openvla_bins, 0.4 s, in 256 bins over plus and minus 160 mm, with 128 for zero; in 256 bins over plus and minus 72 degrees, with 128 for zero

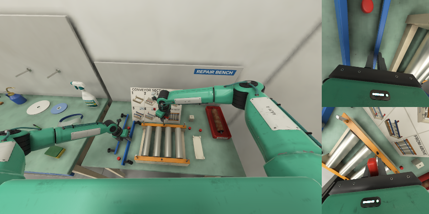R 17 85 762, 0 65 76, 60 -61 52, 15. L -245 252 826, 37 62 70, 93 -19 -32, 11. Base. Camera 1674, 0 -65 -76

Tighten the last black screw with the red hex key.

133 130 140 128 128 128 0 128 128 128 128 128 128 0 128 128 128
